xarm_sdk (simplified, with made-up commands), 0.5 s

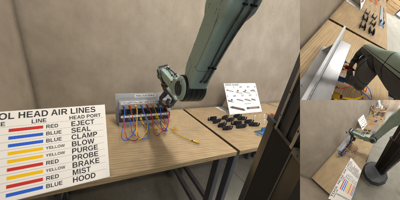R 395 -454 141, 34 13 -93, -76 -55 -35, 1, tips 22 41 128, 25 68 130, 8 54 76, -13 51 67. Base. Camera 103 386 491, 41 -85 -32, -89 -45 6
arm.set_servo_cartesian([394.5, -454.4, 140.7, -159.3, -5.1, -56.1])
arm.set_gripper_position(8)
arm.move_thumb(22.3, 41.0, 128.5)
arm.move_index(24.7, 68.1, 130.3)
arm.move_middle(8.1, 54.1, 75.6)
arm.move_ring(-13.4, 51.3, 67.4)
base.move(0.0, 0.0, 0.0)

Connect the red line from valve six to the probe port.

arm.set_servo_cartesian([397.1, -457.8, 141.2, -159.6, -5.8, -55.6])
arm.set_gripper_position(0)
arm.move_thumb(23.2, 51.1, 123.5)
arm.move_index(26.7, 58.1, 125.3)
arm.move_middle(8.1, 54.1, 77.6)
arm.move_ring(-13.4, 50.5, 68.0)
base.move(0.2, 0.0, 0.0)
